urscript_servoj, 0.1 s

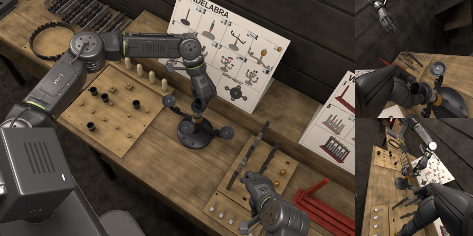R joints -40 117 44 110 130 -51 -34, 473 -227 323, 0 0 -100, 44 90 0, 81, tips 13 -10 103, 18 89 104, 3 89 105, -11 90 102, -24 88 86. L joints 92 32 -97 66 128 -70 -70, 587 114 226, 0 0 -100, 10 100 0, 14, tips 16 -22 104, 12 -59 105, 6 -38 53, -8 -35 47, -18 -35 43. Torso joints 786. Base. Camera 188 -289 1190, 28 37 -89, 80 -59 1
servoj([-0.6999, 2.0501, 0.7648, 1.9229, 2.2611, -0.8877, -0.6013]) # right
rq_move(0) # right
set_thumb([0.013, -0.010, 0.103]) # right
set_index([0.018, 0.089, 0.104]) # right
set_middle([0.003, 0.089, 0.105]) # right
set_ring([-0.011, 0.090, 0.102]) # right
set_little([-0.024, 0.088, 0.086]) # right
servoj([1.6095, 0.5600, -1.6894, 1.1558, 2.2383, -1.2132, -1.2142]) # left
rq_move(211) # left
set_thumb([0.016, -0.022, 0.104]) # left
set_index([0.012, -0.059, 0.105]) # left
set_middle([0.006, -0.038, 0.053]) # left
set_ring([-0.008, -0.035, 0.047]) # left
set_little([-0.018, -0.035, 0.043]) # left
set_torso([0.786])
set_base([0.000, 0.000, 0.0000])

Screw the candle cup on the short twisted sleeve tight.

servoj([-0.6956, 2.0495, 0.7663, 1.9231, 2.2632, -0.8923, -0.5995]) # right
servoj([1.6633, 0.6380, -1.7664, 1.3284, 2.1668, -1.0080, -0.9115]) # left
rq_move(208) # left
set_thumb([0.015, -0.022, 0.104]) # left
set_index([0.012, -0.060, 0.105]) # left
set_ring([-0.008, -0.034, 0.048]) # left
set_little([-0.018, -0.034, 0.043]) # left
set_torso([0.784])
